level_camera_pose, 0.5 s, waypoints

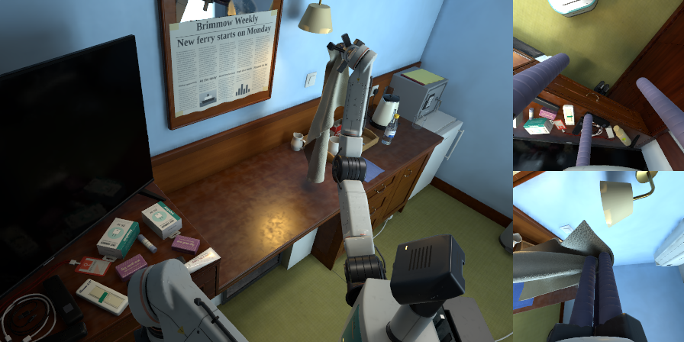R 401 445 1405, -4 18 98, -55 -83 13, 9. L -100 724 287, 0 100 0, -7 0 -100, 116. Camera 1205, 6 62 78, 100 -9 0
R600611601496518598445417513009 L475681322500600500493500400116

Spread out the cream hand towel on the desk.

R598626583495527596459412523005 L475681321500600500493500400116
